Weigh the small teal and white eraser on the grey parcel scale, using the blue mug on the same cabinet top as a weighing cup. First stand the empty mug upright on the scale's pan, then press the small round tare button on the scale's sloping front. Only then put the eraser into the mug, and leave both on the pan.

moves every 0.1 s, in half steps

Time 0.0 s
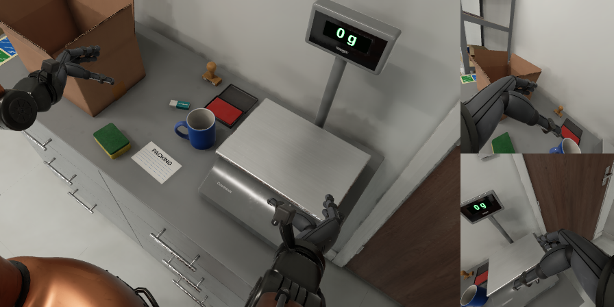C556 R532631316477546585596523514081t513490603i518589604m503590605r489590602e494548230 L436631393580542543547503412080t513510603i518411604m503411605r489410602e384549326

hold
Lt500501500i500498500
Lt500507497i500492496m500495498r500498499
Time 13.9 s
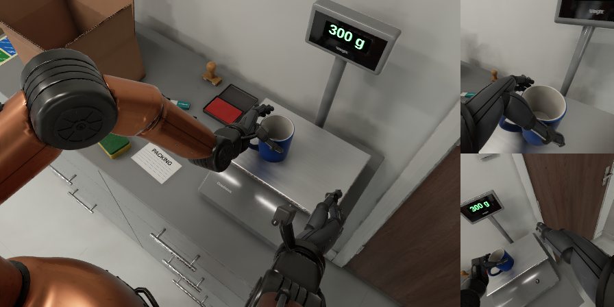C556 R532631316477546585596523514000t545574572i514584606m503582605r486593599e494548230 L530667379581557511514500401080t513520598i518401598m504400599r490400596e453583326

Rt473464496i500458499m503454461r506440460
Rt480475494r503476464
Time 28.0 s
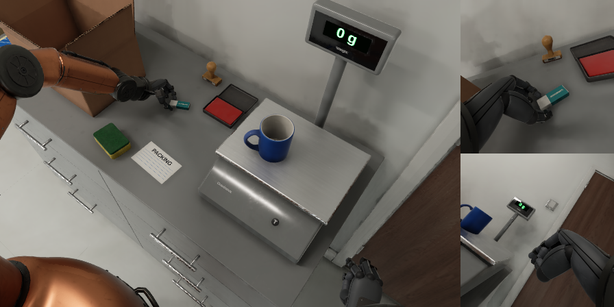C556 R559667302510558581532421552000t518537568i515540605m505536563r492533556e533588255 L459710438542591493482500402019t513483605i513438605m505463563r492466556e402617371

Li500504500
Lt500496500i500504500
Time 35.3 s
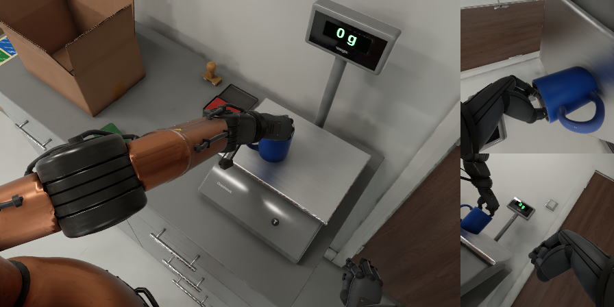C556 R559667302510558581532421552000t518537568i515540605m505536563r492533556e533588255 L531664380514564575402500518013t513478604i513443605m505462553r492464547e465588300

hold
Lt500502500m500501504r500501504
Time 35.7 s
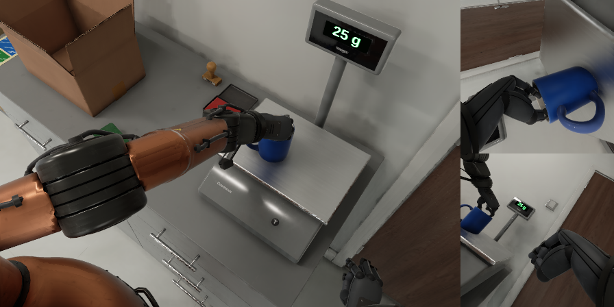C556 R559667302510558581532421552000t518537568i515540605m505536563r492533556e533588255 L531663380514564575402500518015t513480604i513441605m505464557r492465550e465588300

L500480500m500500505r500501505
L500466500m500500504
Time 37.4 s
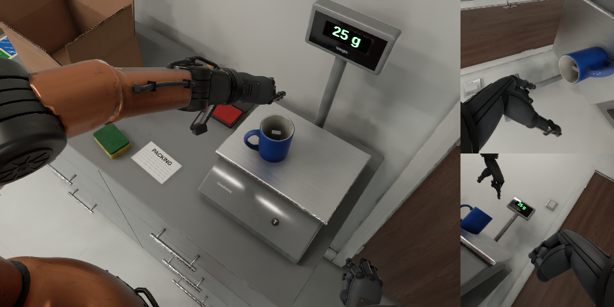C556 R559667302510558581532421552000t518537568i515540605m505536563r492533556e533588255 L516638383514564576402500518060t513510603i512411604m506464562r492466556e448564303

L422488509
L433490509e473476497
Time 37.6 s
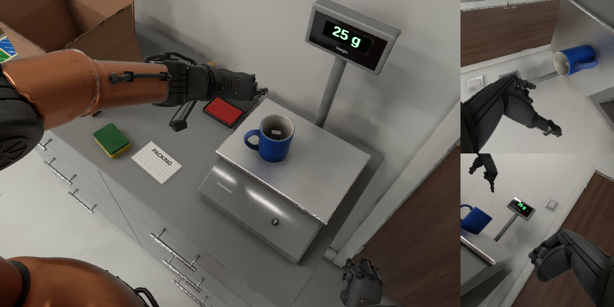C556 R559667302510558581532421552000t518537568i515540605m505536563r492533556e533588255 L507636384514564575402500518060t513510603i512411604m506464562r492466556e444560302

L442490508
L450492509
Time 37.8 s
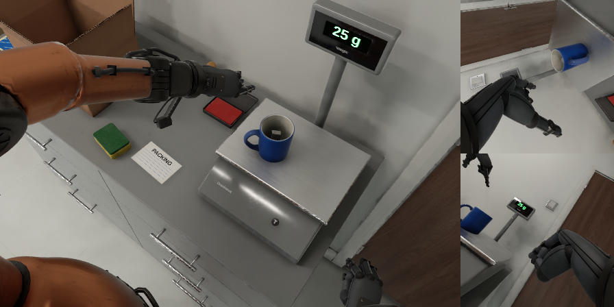C556 R559667302510558581532421552000t518537568i515540605m505536563r492533556e533588255 L502636384514564575402500518060t513510603i512411604m506464562r492466556e441558302

L457494509
L471496506
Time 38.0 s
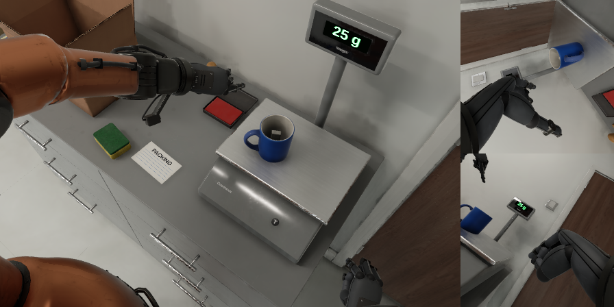C556 R559667302510558581532421552000t518537568i515540605m505536563r492533556e533588255 L496635385514564575402500518060t513510603i512411604m506464562r492466556e439557303

L488498503
L497500499
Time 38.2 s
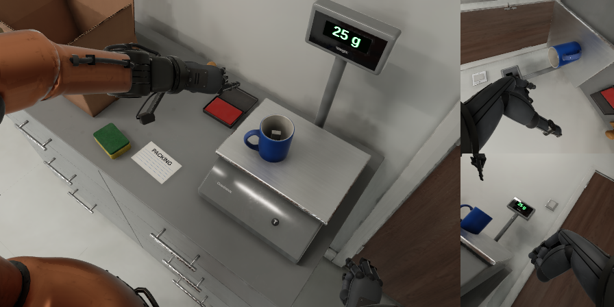C556 R559667302510558581532421552000t518537568i515540605m505536563r492533556e533588255 L494634386514564575402500518060t513510603i512411604m506464562r492466556e438556303

hold
hold
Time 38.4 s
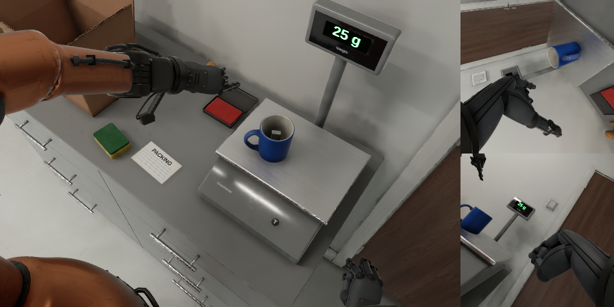C556 R559667302510558581532421552000t518537568i515540605m505536563r492533556e533588255 L494635386513564575402500518060t513510603i512411604m506464562r492466556e438556303

hold
hold
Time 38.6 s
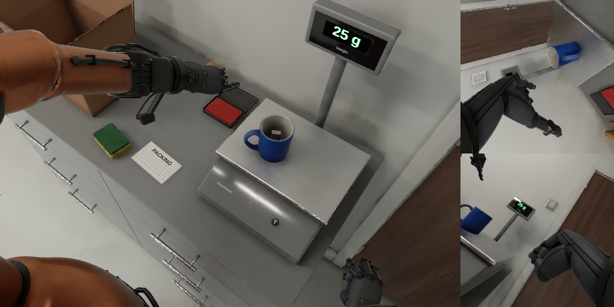C556 R559667302510558581532421552000t518537568i515540605m505536563r492533556e533588255 L494635386513564575402500518060t513510603i512411604m506464562r492466556e438556303

hold
hold
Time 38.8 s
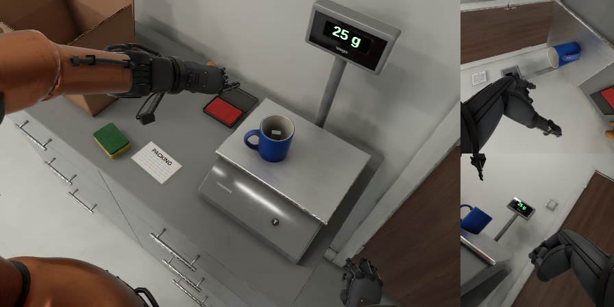C556 R559667302510558581532421552000t518537568i515540605m505536563r492533556e533588255 L494635386513564575402500518060t513510603i512411604m506464562r492466556e438556303

hold
hold
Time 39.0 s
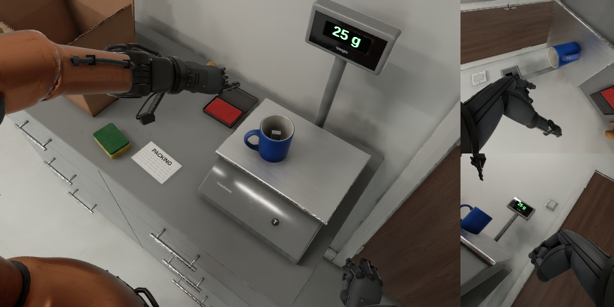C556 R559667302510558581532421552000t518537568i515540605m505536563r492533556e533588255 L494635386513564575402500518060t513510603i512411604m506464562r492466556e438556303

done
